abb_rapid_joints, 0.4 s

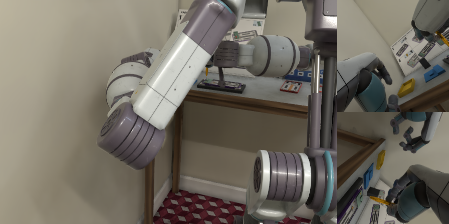R joints 81 1 -101 114 -24 -90 9, 528 295 932, 94 -20 -28, 23 97 5, 2, tips 22 45 153, 35 68 155, 9 68 155. L joints -16 23 35 129 60 -20 -26, 471 499 879, 68 7 -73, -73 4 -68, 15, tips 24 -33 133, 26 -83 135, 8 -54 93. Torso joints 468. Base. Camera -870 237 1254, 92 13 -37, 16 -99 3
T_ROB_R: MoveAbsJ [80.9,1.4,-101.1,114.2,-23.9,-90.1,8.6], vmax, fine, tool0;
T_ROB_R: g_MoveTo 2.3;
T_ROB_R: Set_thumb [21.5,45.2,153.0];
T_ROB_R: Set_index [34.5,68.0,154.9];
T_ROB_R: Set_middle [9.1,67.8,154.5];
T_ROB_L: MoveAbsJ [-16.4,22.7,34.5,129.3,59.9,-20.1,-26.1], vmax, fine, tool0;
T_ROB_L: g_MoveTo 15.3;
T_ROB_L: Set_thumb [24.3,-33.1,133.4];
T_ROB_L: Set_index [25.7,-83.3,134.8];
T_ROB_L: Set_middle [8.5,-54.2,93.1];
Set_torso [467.5];
Set_base [0.0,0.0,0.0];

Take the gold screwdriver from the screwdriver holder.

T_ROB_R: MoveAbsJ [80.8,1.3,-101.2,113.9,-24.0,-90.0,8.6], vmax, fine, tool0;
T_ROB_R: g_MoveTo 0.0;
T_ROB_R: Set_thumb [26.1,67.1,145.0];
T_ROB_R: Set_index [31.4,55.3,149.8];
T_ROB_R: Set_middle [8.1,58.5,150.3];
T_ROB_L: g_MoveTo 15.4;
T_ROB_L: Set_thumb [24.2,-33.1,133.4];
T_ROB_L: Set_index [25.6,-83.8,134.9];
T_ROB_L: Set_middle [8.4,-54.0,93.0];
